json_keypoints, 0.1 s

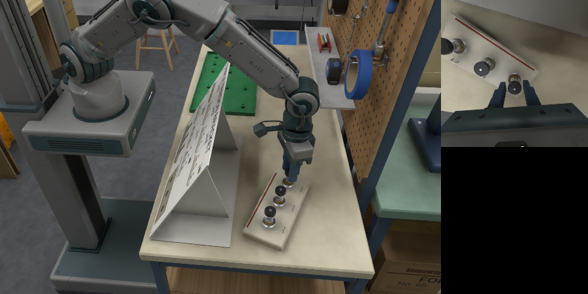R 614 -198 896, 0 0 -100, -29 96 0, 34. Base. Camera 504 -848 1546, -8 74 -66, 100 9 -1
{"arm": {"points": [613.6, -198.6, 1015.9, 621.4, -224.5, 895.8, 605.9, -172.4, 895.9]}, "base": [0.0, 0.0, 0.000]}

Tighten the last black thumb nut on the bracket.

{"arm": {"points": [613.8, -198.6, 1015.7, 633.3, -217.3, 895.7, 594.2, -179.6, 895.8]}}
